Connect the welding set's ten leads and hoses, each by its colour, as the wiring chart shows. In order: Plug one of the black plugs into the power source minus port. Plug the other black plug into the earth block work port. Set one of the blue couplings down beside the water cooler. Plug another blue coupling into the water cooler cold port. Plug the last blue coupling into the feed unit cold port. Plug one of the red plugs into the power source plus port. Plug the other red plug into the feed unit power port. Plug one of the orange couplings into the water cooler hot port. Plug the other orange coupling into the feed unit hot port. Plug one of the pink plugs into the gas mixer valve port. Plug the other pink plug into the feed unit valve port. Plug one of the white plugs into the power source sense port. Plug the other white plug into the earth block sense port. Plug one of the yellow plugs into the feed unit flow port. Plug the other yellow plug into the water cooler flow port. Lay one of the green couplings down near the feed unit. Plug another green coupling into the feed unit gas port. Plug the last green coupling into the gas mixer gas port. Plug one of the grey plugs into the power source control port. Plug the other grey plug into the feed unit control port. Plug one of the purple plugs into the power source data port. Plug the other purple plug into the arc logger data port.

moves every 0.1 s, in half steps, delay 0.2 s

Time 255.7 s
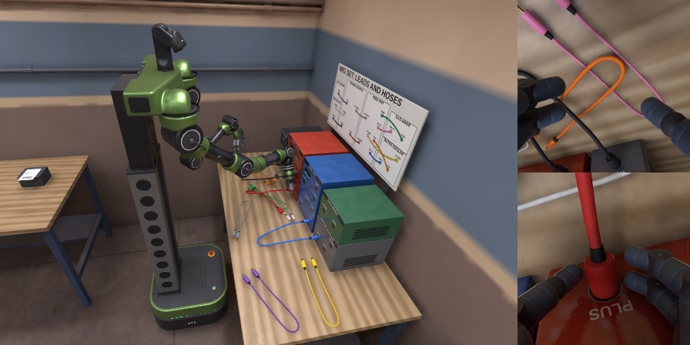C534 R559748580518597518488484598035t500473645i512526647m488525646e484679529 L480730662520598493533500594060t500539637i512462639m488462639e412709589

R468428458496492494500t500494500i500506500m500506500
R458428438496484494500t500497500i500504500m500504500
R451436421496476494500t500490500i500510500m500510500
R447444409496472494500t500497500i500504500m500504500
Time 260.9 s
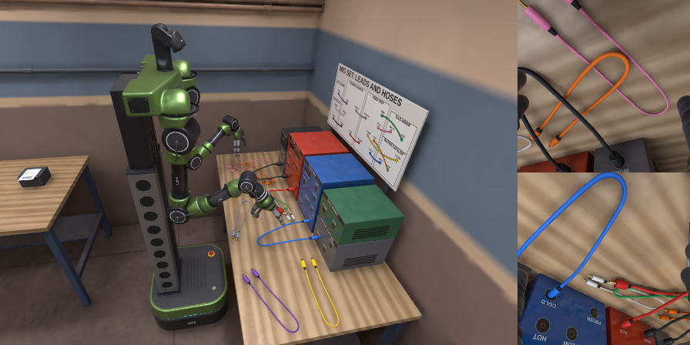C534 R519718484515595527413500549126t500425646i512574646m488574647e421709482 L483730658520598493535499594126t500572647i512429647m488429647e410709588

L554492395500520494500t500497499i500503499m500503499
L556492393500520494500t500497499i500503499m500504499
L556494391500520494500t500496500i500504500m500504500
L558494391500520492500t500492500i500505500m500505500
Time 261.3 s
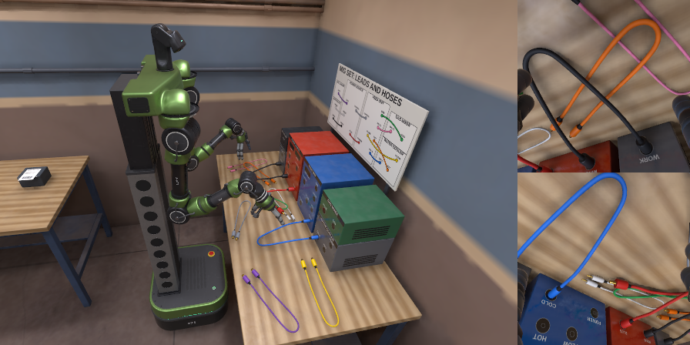C534 R519718484515595527413500549126t500425646i512574646m488574647e421709482 L491729643522597492543497590118t500568646i512433647m488433647e406709586

L556494391498522492500t500495500i500505500m500506500
L556494391498522492500t500492500i500508500
L556494393498520492500t500496500i500505500m500505500
L556494393498520492500t500492500i500505500m500506500
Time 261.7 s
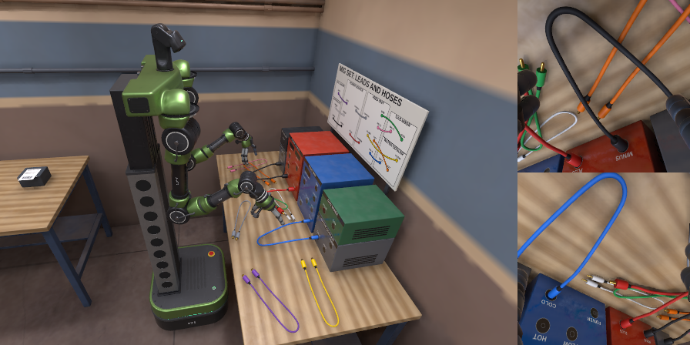C534 R519718484515595527413500549126t500425646i512574646m488574647e421709482 L500728626524596490553496585105t500561646i512439647m488440646e404709587

L556494393498520492500t500496500i500505500m500506500
L556496393498520492500t500492500i500509500m500506500
L554498393498518492500t500496500i500505500m500506500
L554502391496516492500t500492500i500508500m500506500
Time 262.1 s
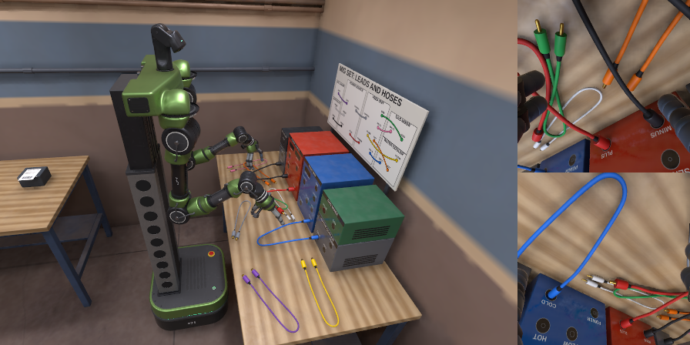C534 R519718484515595527413500549126t500425646i512574646m488574647e421709482 L510727609527595487562494578092t500555646i512445647m488446646e407709589

L554508389496514494500t500496500i500505500m500506500
L554514389496514496500t500492500i500509500m500506500
L552518389496514498500t500496500i500505500m500506500
L552522391496512500500t500496500i500505500m500506500
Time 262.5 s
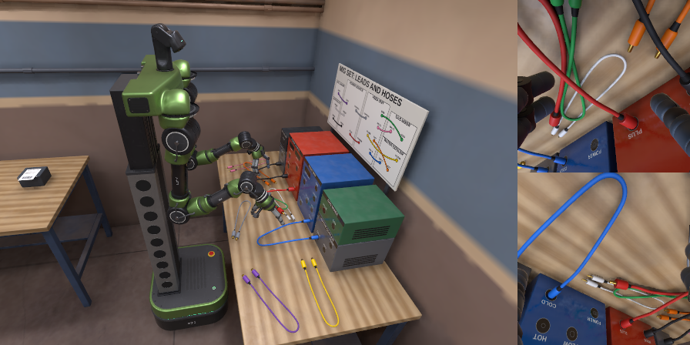C534 R519718484515595527413500549126t500425646i512574646m488574647e421709482 L519728591529594483568493573078t500548646i512453647m488452646e412709589

L552526391498512500500t500495500i500505500m500505500
L552528393498510502500t500491500i500505500m500509500
L550532393500508504500t500495500i500505500m500505500
L548538393500508506500t500492500i500508500m500508500
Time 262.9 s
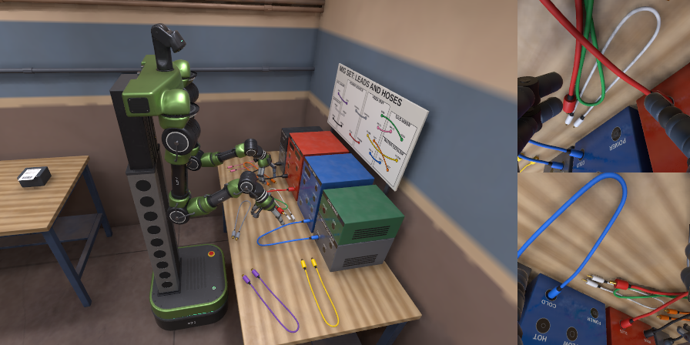C534 R519718484515595527413500549126t500425646i512574646m488574647e421709482 L528732574527594480573494568066t500542646i512460647m488459646e421709588

L544548397500506508500i500505500
L540556402503504510500t500495500i500505500m500505500
R498498500 L535560414505502512500t500495500i500505500m500505500
L528558426505502512500t500494500i500505500m500505500
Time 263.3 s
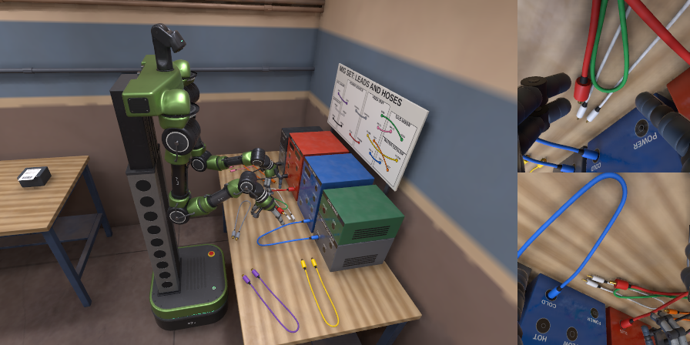C534 R519718484515595527413500549126t500425646i512574646m488574647e421709482 L536739557523595479576496565051t500534646i512466647m488466646e432707583

L519548447505502510500i500505500m500505500
L510534463504502508500t500499500i500501500m500501500
L505520480t500494498i500505499m500504499
Lt500499500i500503500m500502500
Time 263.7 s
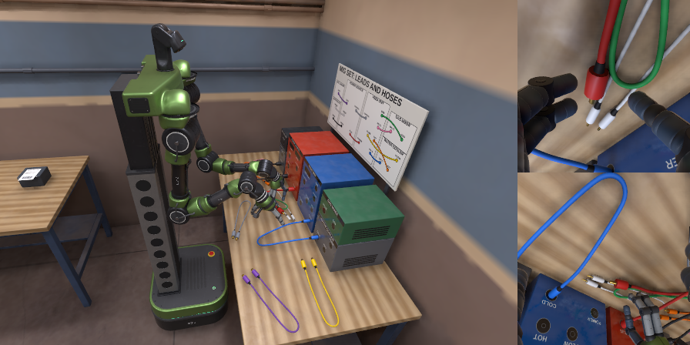C534 R519718484515595527413500549126t500425646i512574646m488574647e421709482 L540748546516597482577499564040t500528646i512471647m488472646e440704578

Lt500495499i500503500m500503500
Lt500502501m500501501
hold
hold
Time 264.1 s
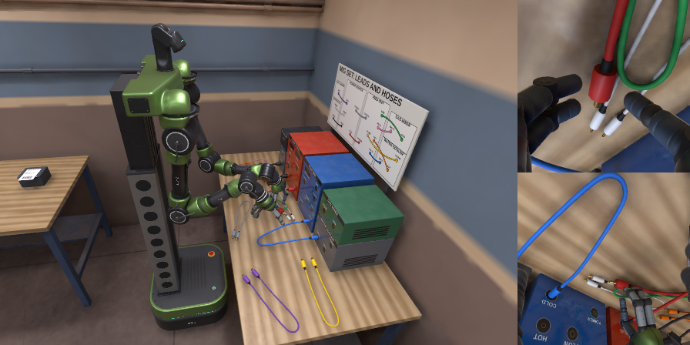C534 R519718484515595527413500549126t500425646i512574646m488574647e421709482 L541750544515597483577500564035t500526646i512474647m488474647e441704577

Lt500501500
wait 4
L498500502
L498504500498502500500
L498510500498504498500
L498512498498506498500
L496514498498506498500
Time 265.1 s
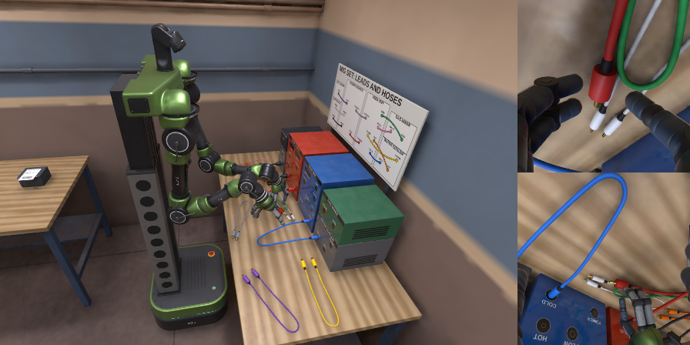C534 R519718484515595527413500549126t500425646i512574646m488574647e421709482 L541751544515597482577500563036t500527646i512474647m488474647e440704577

L496512498498506498500
L496512498498506498500t500499500
L498512498498506500500
L498512498498506500500
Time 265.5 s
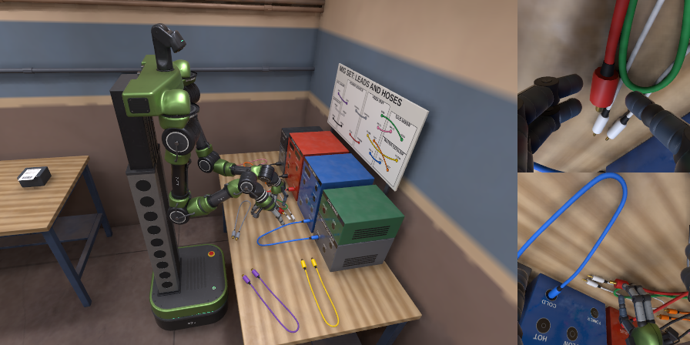C534 R519718484515595527413500549126t500425646i512574646m488574647e421709482 L541753543515597481579500561036t500527646i512474647m488474647e439705578

L498512498498506498500
L498512498498506498500m500501500
L498514498498506498500
L496510498498506498500
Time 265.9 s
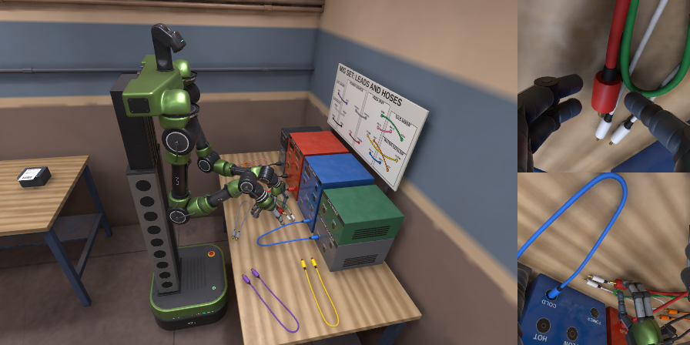C534 R519718484515595527413500549126t500425646i512574646m488574647e421709482 L541755543515597479581500558035t500526646i512474647m488474647e439705578

L494506496498506500500
L492504496500506500500
L492502494500506500500
L490502495500506500500
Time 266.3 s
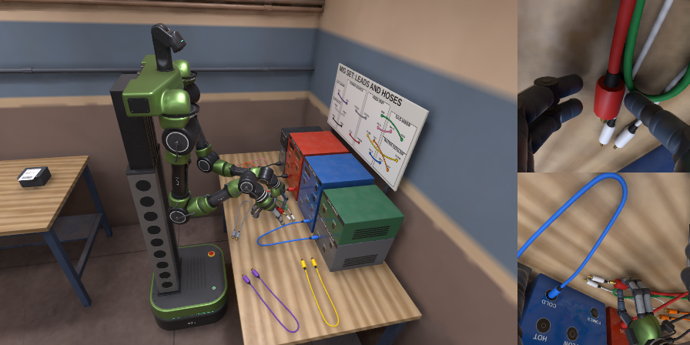C534 R519718484515595527413500549126t500425646i512574646m488574647e421709482 L540757542514597478583500555035t500526646i512474647m488475647e438705578

L490504495500506500500
L490504495500506500500
L490506497500508500500
L500498502500500500500t500498500
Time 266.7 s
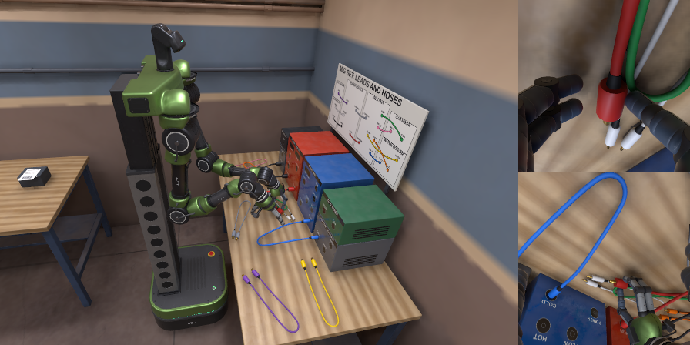C534 R519718484515595527413500549126t500425646i512574646m488574647e421709482 L539757541514597478585500553036t500527646i512474647m488475647e437705579

hold
L502498502
Lt500498500
Lt500498499
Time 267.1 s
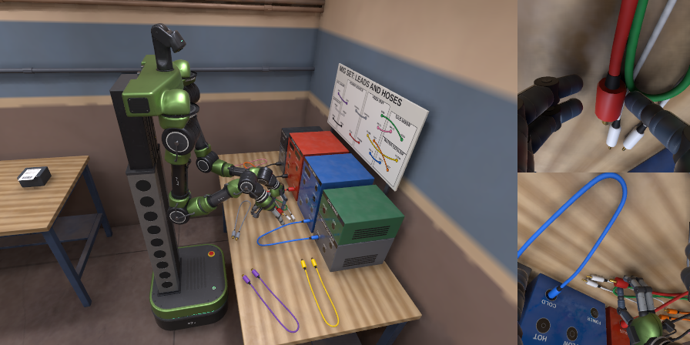C534 R519718484515595527413500549126t500425646i512574646m488574647e421709482 L539757541514597478585500552035t500526646i512474647m488475647e437705579

hold
hold
L502498498
L504498494
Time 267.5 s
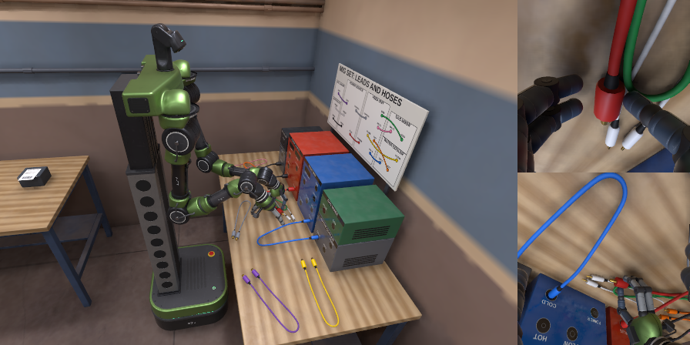C534 R519718484515595527413500549126t500425646i512574646m488574647e421709482 L539757541514597478585500553034t500525645i512474647m488475647e437705578

L508498492t500500501
L508500492
L506502494t500501501
L504504496
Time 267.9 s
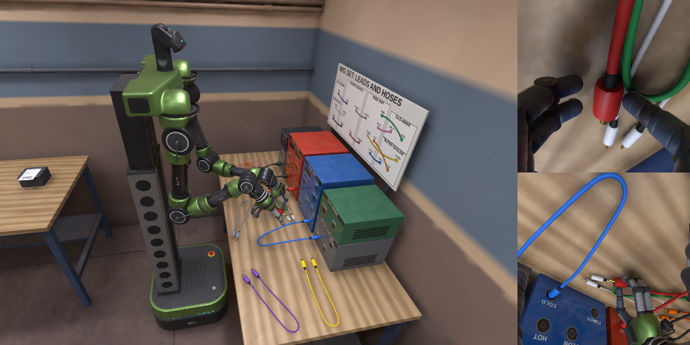C534 R519718484515595527413500549126t500425646i512574646m488574647e421709482 L540757540514597478585500553033t500525645i512474647m488475647e439705578

L500506498
L500506498t500502500
L498508500
L498508500
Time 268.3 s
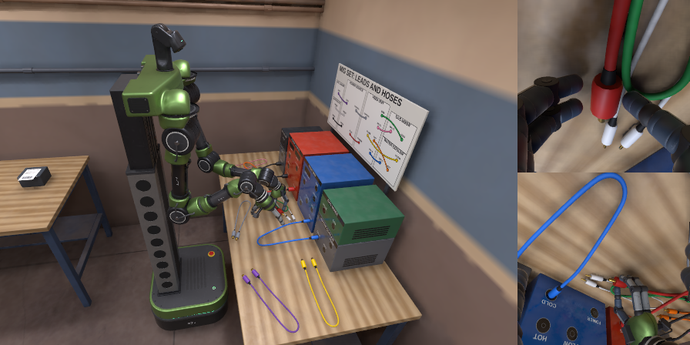C534 R519718484515595527413500549126t500425646i512574646m488574647e421709482 L541757540514597478585500553033t500525645i512474647m488475647e439704577

L498498500t500503500
hold
Lt500503501
hold
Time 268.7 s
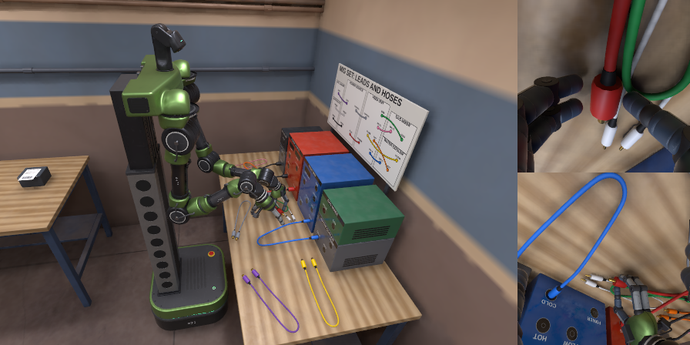C534 R519718484515595527413500549126t500425646i512574646m488574647e421709482 L541757540514597478585500553034t500526645i512474647m488475647e439705577

hold
hold
hold
L498502502504500494500
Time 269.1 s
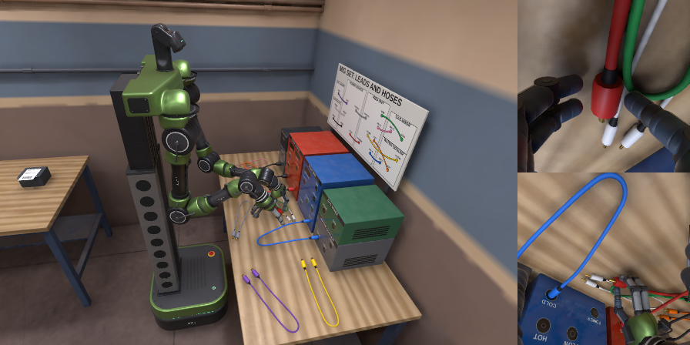C534 R519718484515595527413500549126t500425646i512574646m488574647e421709482 L541757540514597478585500553035t500526645i512474647m488475647e439705577

L498504504507500488500
L496504504511500481500
L494504506513500479500
L496502504511500481500
hold
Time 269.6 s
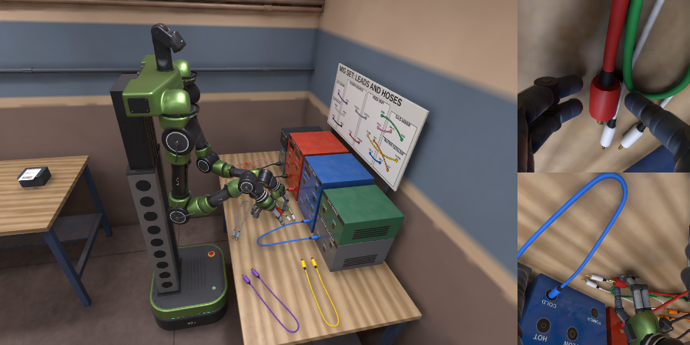C534 R519718484515595527413500549126t500425646i512574646m488574647e421709482 L541758540520596482585492552035t500527646i512474647m488475647e436705578

hold
L498502502t500499500i500501500
hold
L498500500
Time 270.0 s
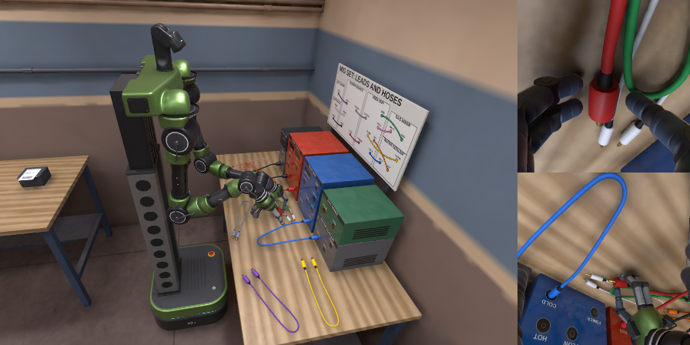C534 R519718484515595527413500549126t500425646i512574646m488574647e421709482 L541758541526595486584485552036t500528646i512474646m488475647e434706578

hold
Li500501501
hold
L500498502
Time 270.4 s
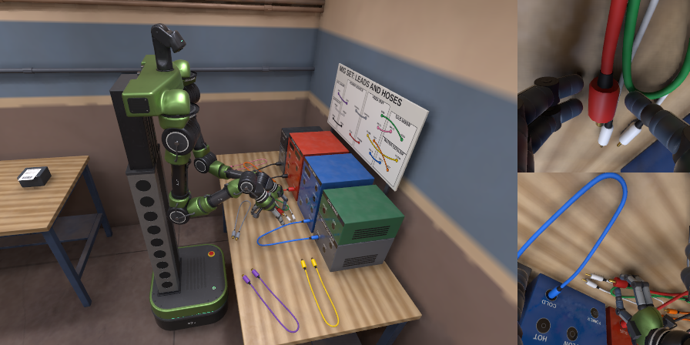C534 R519718484515595527413500549126t500425646i512574646m488574647e421709482 L541758541526596486584485552035t500527646i512475646m488475647e434706578

hold
L500500502
hold
L498498500
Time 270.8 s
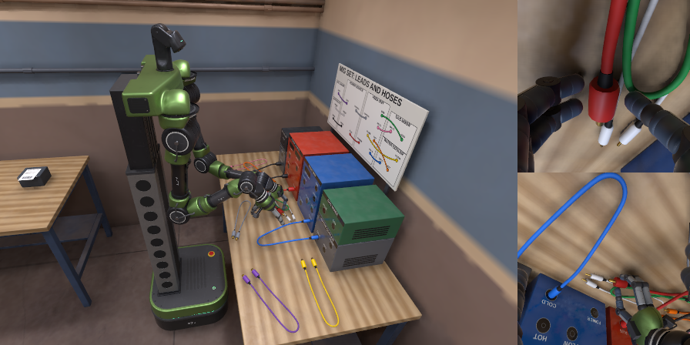C534 R519718484515595527413500549126t500425646i512574646m488574647e421709482 L541758541526596486584485552035t500527646i512475647m488475647e434706578

L498496500
L498494500i500499500
L498492500
L500492498498500502500
L504492496494502506500
L506494494493502510500
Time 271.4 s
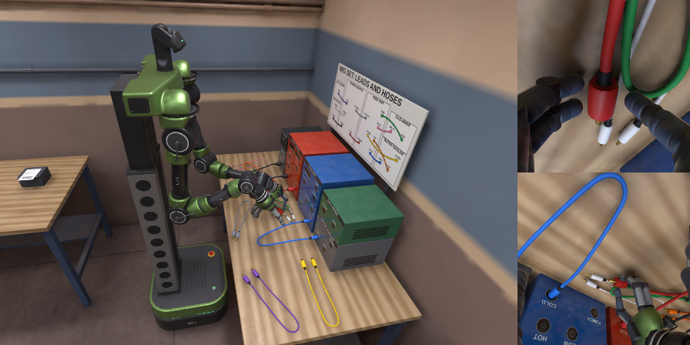C534 R519718484515595527413500549126t500425646i512574646m488574647e421709482 L541757541526596486584485552035t500527646i512475647m488475647e434706578

L508496494493504510500
L506498494493504512500
L506498494493502512500
L506496494493502512500
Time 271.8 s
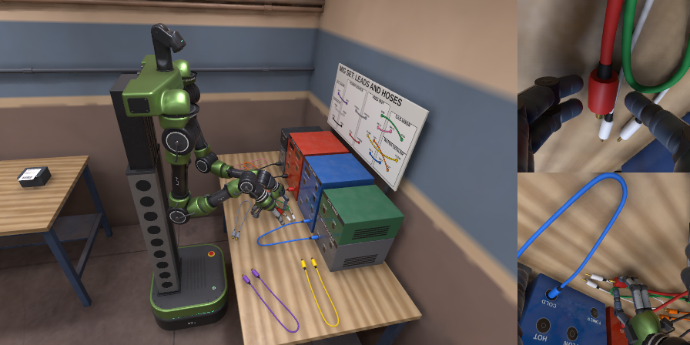C534 R519718484515595527413500549126t500425646i512574646m488574647e421709482 L542756539521596482585491551035t500527646i512475647m488475647e438705577

L506498492493502510500
L504502494494502508500
L502504496
L500506500
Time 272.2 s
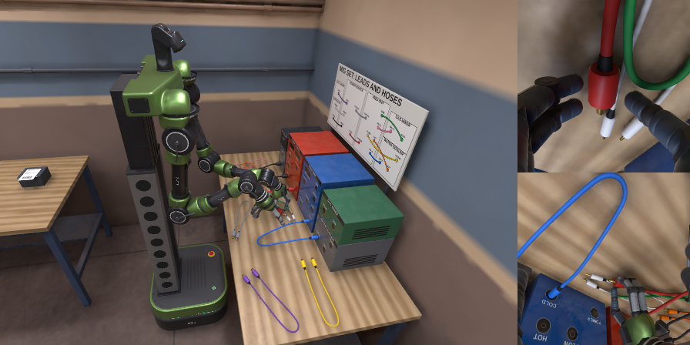C534 R519718484515595527413500549126t500425646i512574646m488574647e421709482 L543756538514597478586499550035t500527646i512475647m488475647e441704577

L498508502
L498510502
L498510502
L496506504
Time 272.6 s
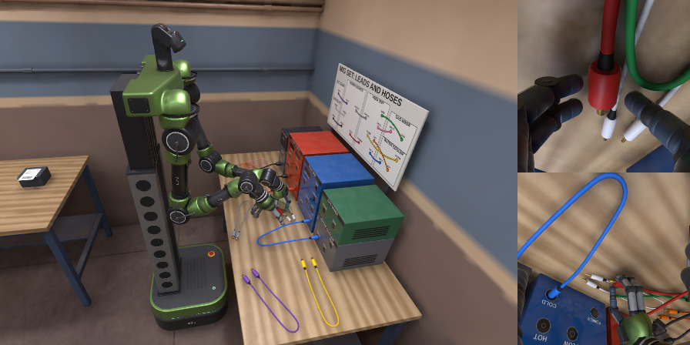C534 R519718484515595527413500549126t500425646i512574646m488574647e421709482 L543757538513597477587500550035t500527646i512475647m488475647e442704576

L494502506
L492502508i500501500
L493502510
L493502510
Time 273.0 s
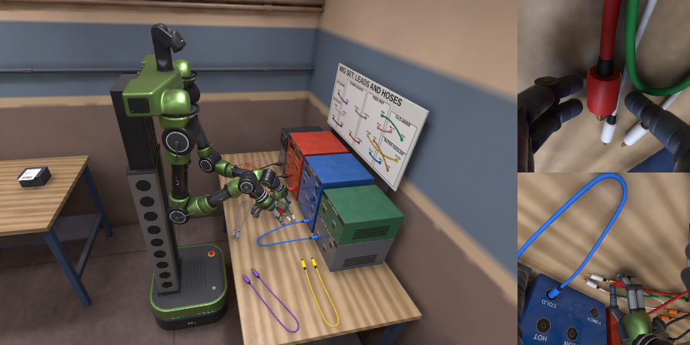C534 R519718484515595527413500549126t500425646i512574646m488574647e421709482 L543758538513597477587500550035t500527646i512475647m488475647e441704577

L493502512
L493502512
L493502512
Li500499500
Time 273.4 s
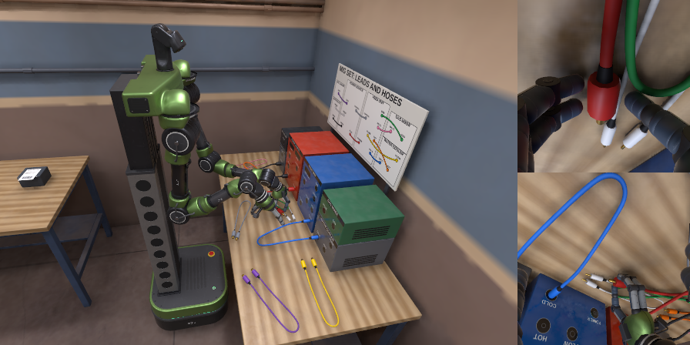C534 R519718484515595527413500549126t500425646i512574646m488574647e421709482 L542759540513596477586500550034t500527646i512476647m488475647e440704578

L494502506
hold
hold
L496500502
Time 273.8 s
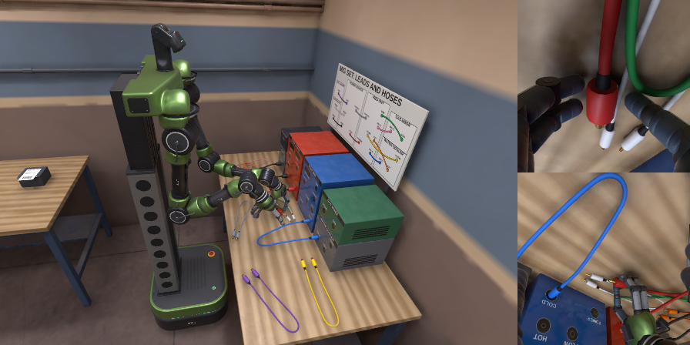C534 R519718484515595527413500549126t500425646i512574646m488574647e421709482 L542759541513596477586501550034t500527646i512476646m488475647e439705578

hold
Lt500497500i500501501m500503500
Lt500494500i500504501m500506500
L498502502
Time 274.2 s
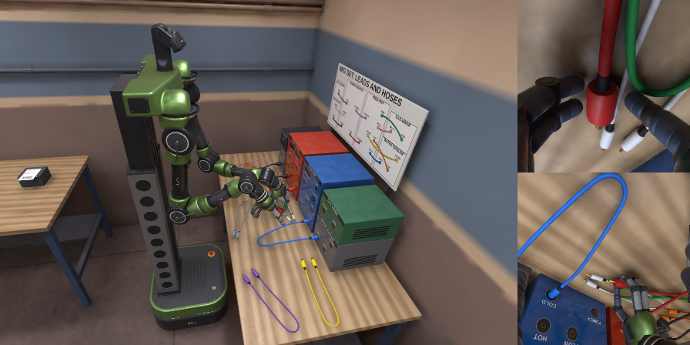C534 R519718484515595527413500549126t500425646i512574646m488574647e421709482 L542759541513597477586500550034t500527646i512476646m488475647e439705578

Lt500494500i500505500m500506500
Lt500494500i500506500m500506500
Lt500494500i500506500m500503500
Lt500499499i500506499m500501499
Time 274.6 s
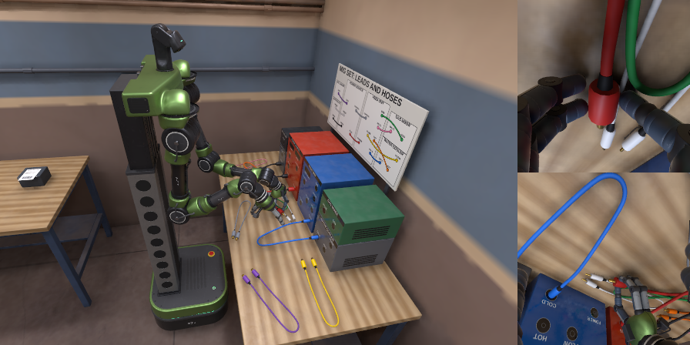C534 R519718484515595527413500549126t500425646i512574646m488574647e421709482 L541758541513597477586501550025t500521646i512477647m488480647e439705578

Li500506500
Lt500494498i500504499m500506498
Lt500483494i500512496m500514496
Lt500473488i500519492m500521492
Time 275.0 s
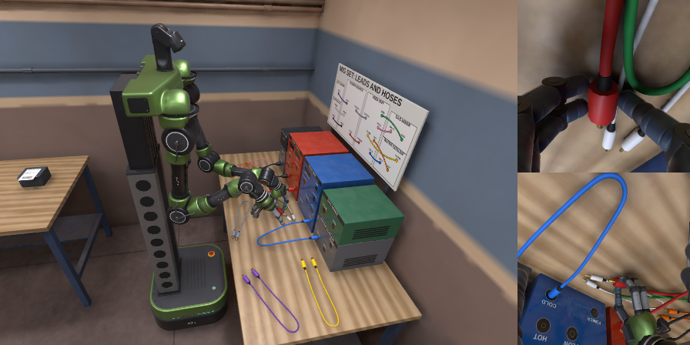C534 R519718484515595527413500549126t500425646i512574646m488574647e421709482 L541758541513597477586501550023t500520646i512480647m488480647e439705578

Lt500471485i500522491m500524490
hold
hold
hold
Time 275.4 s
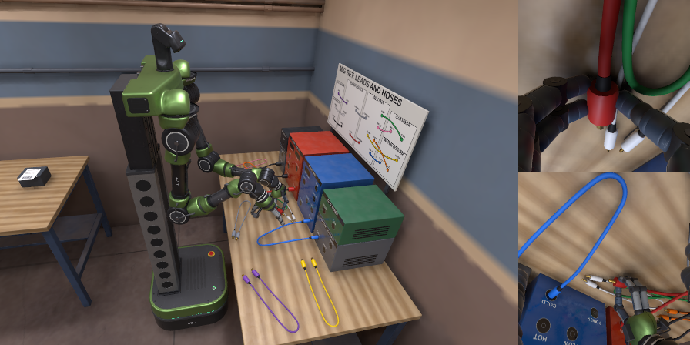C534 R519718484515595527413500549126t500425646i512574646m488574647e421709482 L541759541513597477586501550019t500517645i512481646m488481647e439705578

L498500500
L498496500
L500490500502498500500
L500476498502494498500t500475488i500520492m500522491
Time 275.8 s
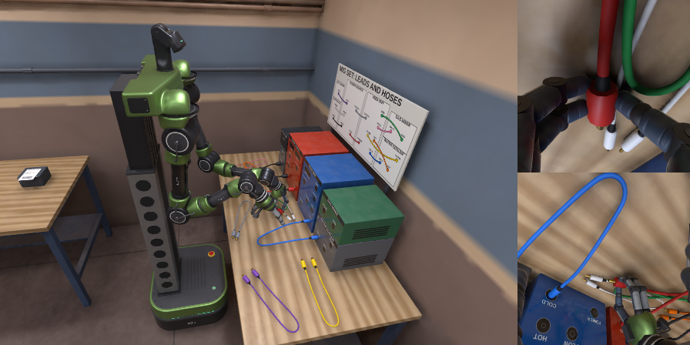C534 R519718484515595527413500549126t500425646i512574646m488574647e421709482 L541759541513597477586501550019t500517645i512481646m488481647e439705578

L502462496500488498500t500480492i500515495m500518494
L502460498500484500500
L504462498500480500500t500479491i500517494m500519493
L504474500500478500500t500476489i500519493m500521492
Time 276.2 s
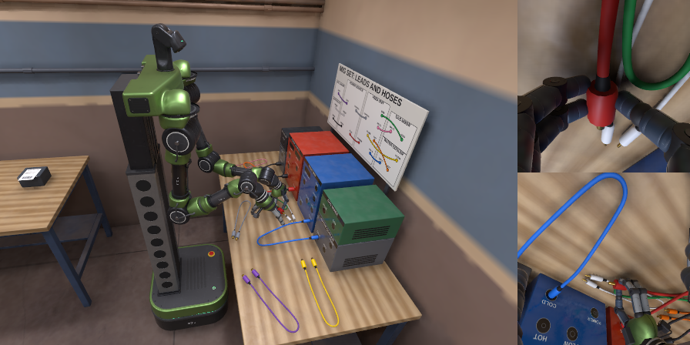C534 R519718484515595527413500549126t500425646i512574646m488574647e421709482 L542755541514597478584500554019t500517645i512481647m488481647e440704577

L504482500500476502500t500474487i500521492m500523491
L504488502500476502500t500473486i500522491m500524490
L504490500498476502500
L504492500498476502500
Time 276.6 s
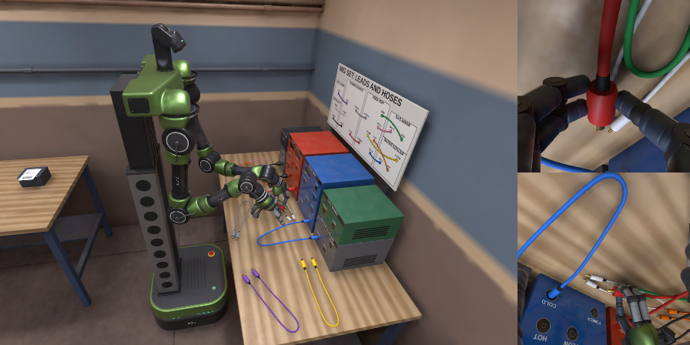C534 R519718484515595527413500549126t500425646i512574646m488574647e421709482 L543751541516597480577500563019t500517645i512481647m488481647e442703576

L504494500498474502500
L504494502500474502500
L504494502500476502500
L504496502500476502500
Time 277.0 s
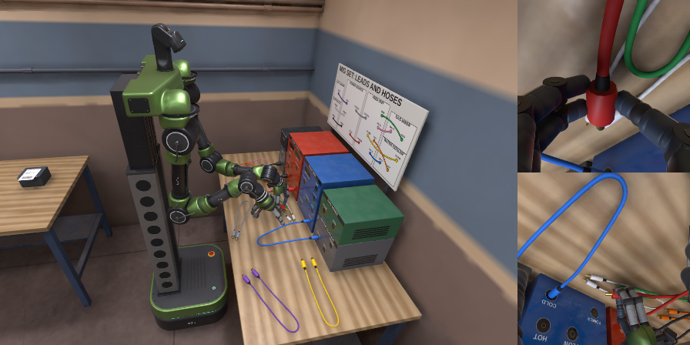C534 R519718484515595527413500549126t500425646i512574646m488574647e421709482 L544750541518597481568502573019t500516645i512481647m488481647e444702574

L504494502498476502500
L504494502498476502500
L504494502498476502500
L502494502498476502500
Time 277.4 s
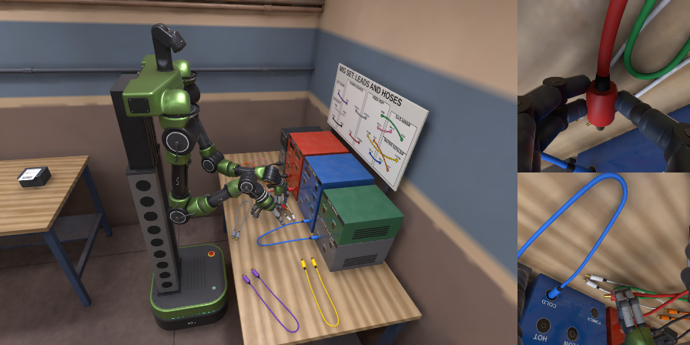C534 R519718484515595527413500549126t500425646i512574646m488574647e421709482 L545750541519597483558503582019t500516645i512481647m488481647e447701573

L504494502498476500500
L504494502498476502500
L502494502498474502500
L504494502498474502500
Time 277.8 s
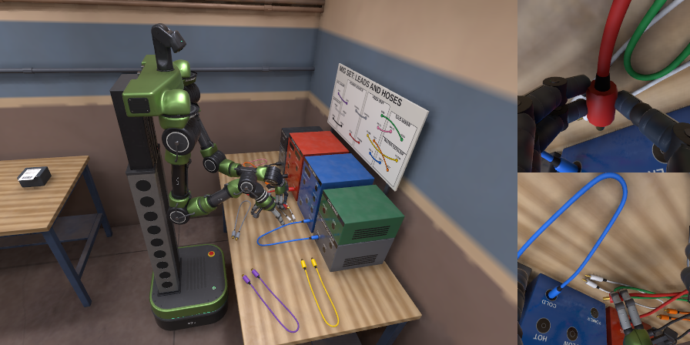C534 R519718484515595527413500549126t500425646i512574646m488574647e421709482 L546749541520597485546504588019t500516645i512481647m488481647e449700571

L504494502498476502500
L506494502498476502500
L506496504498476502500
L508496506498476500500
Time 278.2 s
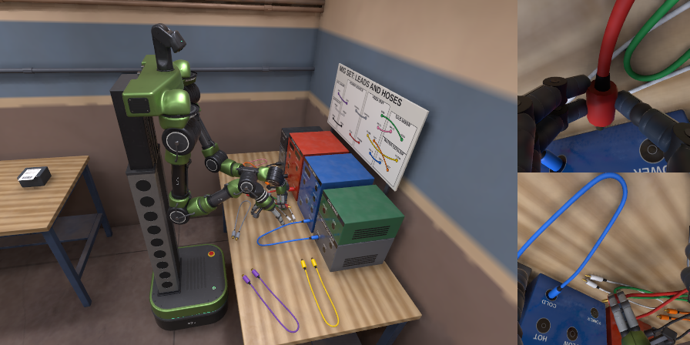C534 R519718484515595527413500549126t500425646i512574646m488574647e421709482 L547749541521597487534506594019t500516645i512481647m488481647e452698570

L510498507498476500500
L514498507498476502500
L517500509498476502500
L519500511496474502500
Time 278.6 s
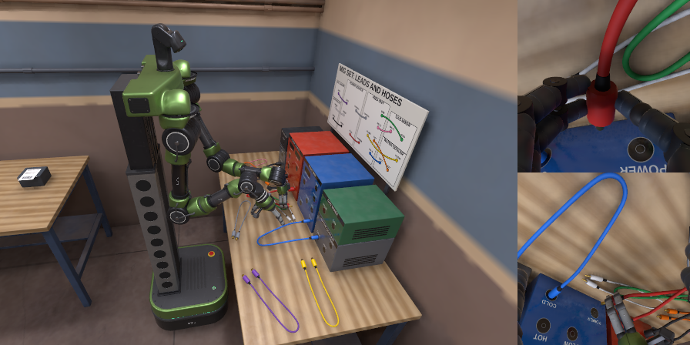C534 R519718484515595527413500549126t500425646i512574646m488574647e421709482 L548748542522597488521507597019t500516645i512481647m488481647e455696569

L519502511496474502500
L521502511496476502500
L521502511498476502500
L521500511498476502500
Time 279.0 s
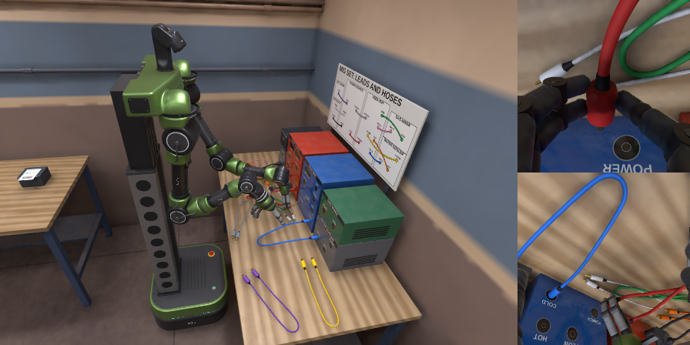C534 R519718484515595527413500549126t500425646i512574646m488574647e421709482 L552749543523597490508509599019t500516645i512481647m488481647e460693568

L519502511498476502500
L517500511496478500500
L515502509496480500500
L512500507496484500500
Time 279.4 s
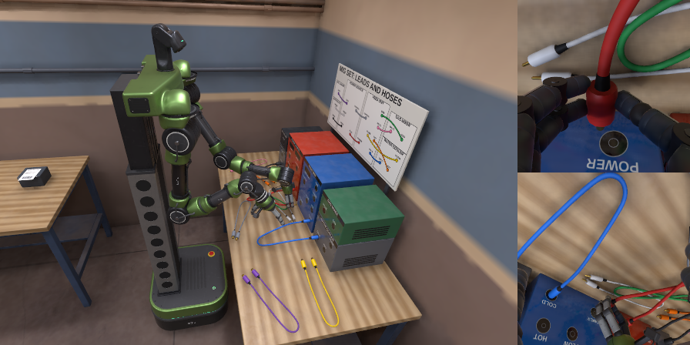C534 R519718484515595527413500549126t500425646i512574646m488574647e421709482 L555750545523597491495510599019t500516645i512481647m488481647e465690567

L508498506498488500500
hold
hold
hold
